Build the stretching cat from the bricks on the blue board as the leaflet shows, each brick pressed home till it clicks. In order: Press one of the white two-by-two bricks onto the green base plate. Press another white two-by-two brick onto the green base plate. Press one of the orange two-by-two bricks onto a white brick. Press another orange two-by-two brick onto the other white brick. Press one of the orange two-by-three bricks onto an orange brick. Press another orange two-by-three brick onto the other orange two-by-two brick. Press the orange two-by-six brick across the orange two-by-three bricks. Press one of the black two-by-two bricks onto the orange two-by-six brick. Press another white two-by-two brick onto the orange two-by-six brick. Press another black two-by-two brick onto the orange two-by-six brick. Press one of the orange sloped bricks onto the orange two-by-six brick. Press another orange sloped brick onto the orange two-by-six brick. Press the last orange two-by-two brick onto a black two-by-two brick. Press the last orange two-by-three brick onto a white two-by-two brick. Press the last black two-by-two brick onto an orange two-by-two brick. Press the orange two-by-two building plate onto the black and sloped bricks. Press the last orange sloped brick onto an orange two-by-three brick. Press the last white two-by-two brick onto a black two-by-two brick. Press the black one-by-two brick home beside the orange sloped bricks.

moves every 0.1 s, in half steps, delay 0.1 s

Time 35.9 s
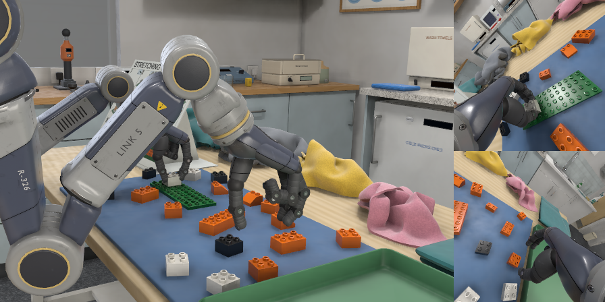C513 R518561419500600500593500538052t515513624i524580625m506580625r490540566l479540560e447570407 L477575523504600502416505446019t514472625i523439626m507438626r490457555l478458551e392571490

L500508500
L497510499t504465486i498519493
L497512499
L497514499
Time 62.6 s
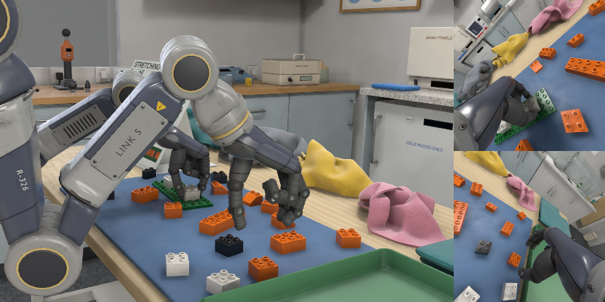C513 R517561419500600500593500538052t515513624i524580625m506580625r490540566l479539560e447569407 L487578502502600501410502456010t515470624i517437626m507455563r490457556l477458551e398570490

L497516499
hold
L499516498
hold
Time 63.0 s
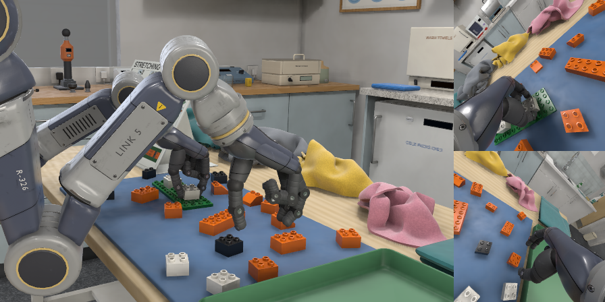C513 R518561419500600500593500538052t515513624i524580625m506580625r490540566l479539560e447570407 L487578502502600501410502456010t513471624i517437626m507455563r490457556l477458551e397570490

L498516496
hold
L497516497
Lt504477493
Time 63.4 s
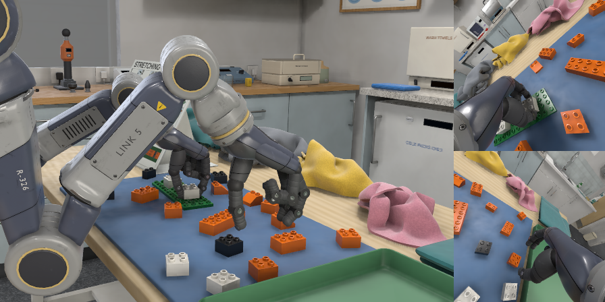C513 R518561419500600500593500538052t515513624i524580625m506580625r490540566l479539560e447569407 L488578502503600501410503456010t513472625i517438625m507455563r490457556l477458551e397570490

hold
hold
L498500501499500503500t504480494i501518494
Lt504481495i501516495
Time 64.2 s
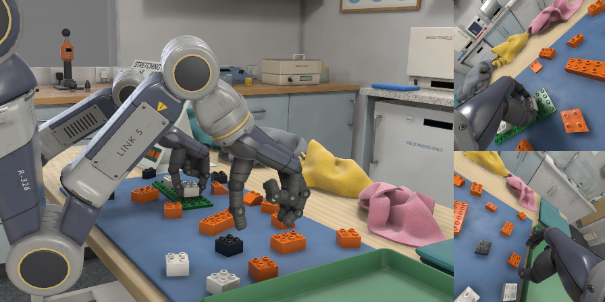C513 R518561419500600500593500538052t515513624i524580625m506580625r490540566l479540560e447570407 L487577502501600501410502457010t513472624i516437626m507455563r490457556l478458551e398570490

Lt502486497
hold
L498498501
hold
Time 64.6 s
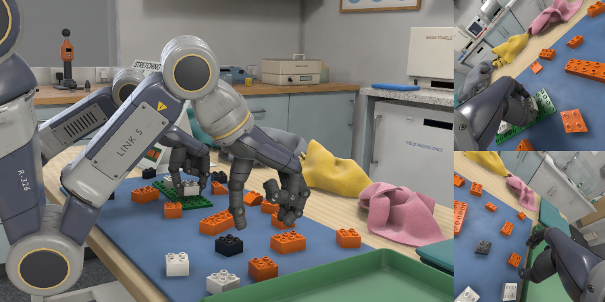C513 R518561419500600500593500538052t515513624i524580625m506580625r490540566l479540560e447570407 L487577501502600501410502457011t513472625i516437626m507455563r490457556l478458551e398570490

hold
L498502501497494499500
L498506501496490495500
L498506501495490494500
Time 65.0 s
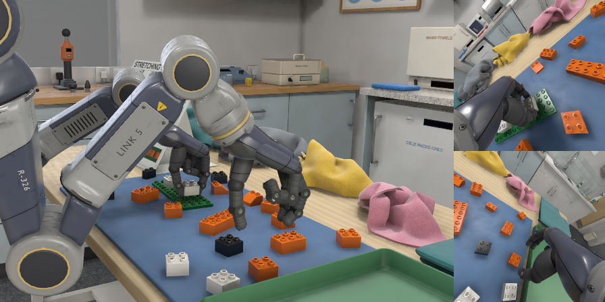C513 R518561419500600500593500538052t515513624i524580625m506580625r490540566l479540560e447570407 L487577502502600499411502454011t513472625i516437626m507455563r490457556l478458551e398570490

L496506500496492495500
hold
hold
Lt502492498i501508498m500501502r500501502l501501502
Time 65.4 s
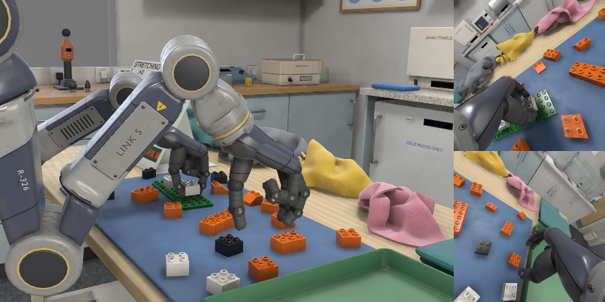C513 R518561419500600500593500538052t515513624i524580625m506580625r490540566l479539560e447569407 L487577502506600497414504450011t513471625i516436626m507455563r490457556l477458551e396571489

Lt502502499i500497499m499500506r500501505l501501504
Lt501514501i499484501m499501510r499500507l501502507
Lt500514501r499500507l501501505
Lt499510501i498490501r500501505l501501504
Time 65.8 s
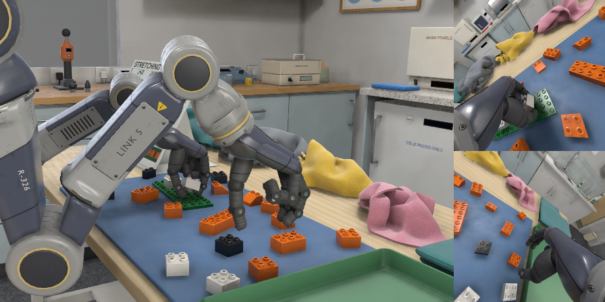C513 R518561419500600500593500538052t515513624i524580625m506580625r490540566l479539560e447570407 L487578502505600497414503450013t516472624i516432625m506456571r490458562l478460557e396571489

Lt500508501i499496500m500500502r500502503l501501502
hold
hold
hold
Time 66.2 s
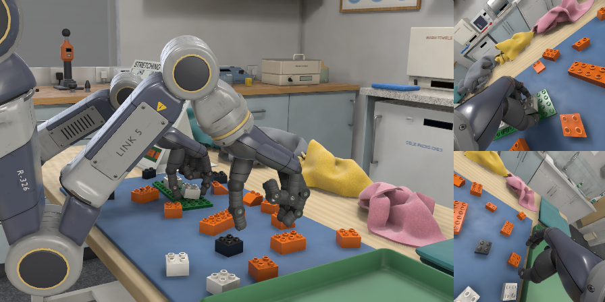C513 R518562419500600500593500538052t515513624i524580625m506580625r490540566l479539560e447570407 L487578501505600497413503450025t515481624i515425625m506456574r490460566l478461560e397571489

hold
L498496501t500502500i500498500
L500492500
L500492500502508499500t500502500
L496494502503516503500
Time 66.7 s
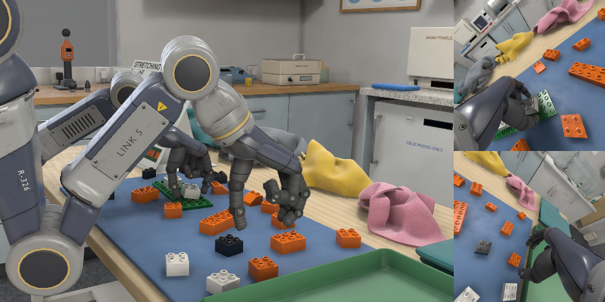C513 R518562419500600500593500538052t515513624i524580625m506580625r490540566l479540560e447570407 L488577502505600497413503451028t515483624i515423625m506456574r490460566l479461560e397570489

L495496502504522505500
L495498504504526505500
L497498503503524503500
L499498503503518501500
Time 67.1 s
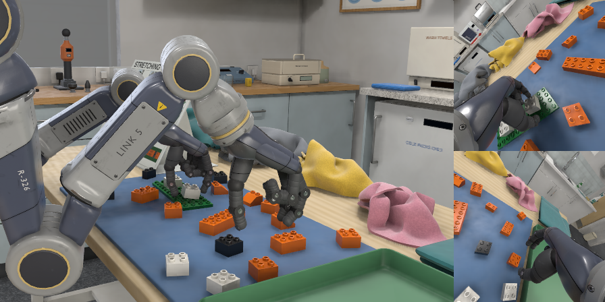C513 R518561419500600500593500538052t515513624i524580625m506580625r490540566l479540560e447570407 L487577502501600500406501467029t515483624i515423625m506456574r490460566l479461560e398570491

hold
L497500499500502500500
hold
hold
hold
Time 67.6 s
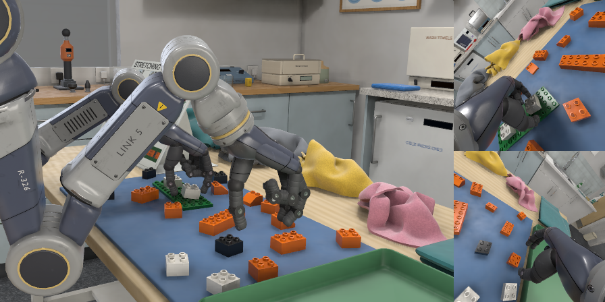C513 R518561419500600500593500538052t515513624i524580625m506580625r490540566l479540560e447570407 L487577503501600501404501473029t515483624i515423625m506456574r490460566l479461560e398570491

L502498499499500507500
L505498498498500514500
L508496499496500520500
L508496499495500522500
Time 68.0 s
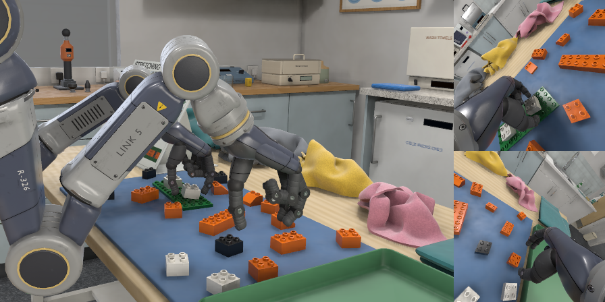C513 R518561419500600500593500538052t515513624i524580625m506580625r490540566l479540560e447570407 L487577502493600499404493473029t515483624i515423625m506456574r490460566l479461560e401569493

L505498498497500517500
L503498497497500512500
hold
hold
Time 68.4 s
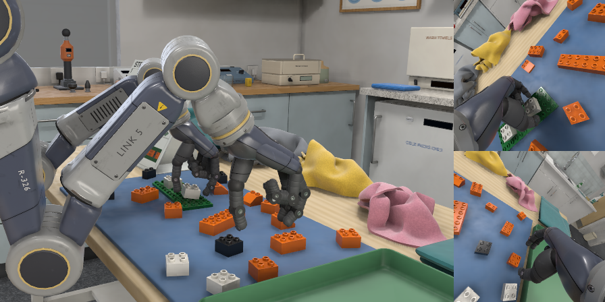C513 R518562419500600500593500538052t515513624i524580625m506580625r490540566l479540560e447570407 L488576502482598496406482473029t515483624i515423625m506456574r490460566l479461560e410565496

hold
Lt500491500i500508500
Lt500487500i500511500
Lt500488500i500511500
Lt500489500i500511500
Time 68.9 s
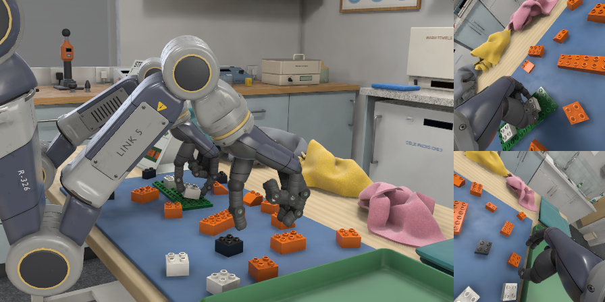C513 R518561419500600500593500538052t515513624i524580625m506580625r490540566l479540560e447570407 L488576502481598496406481473018t515476625i515430625m506456574r490460566l479461560e410565496

Lt500497499i500503499
Lt501491498i501508498m500500498r500499498l501500498
Lt501484496i501514496m500500497r500500497
L497502499m500500497r500500497l501499497
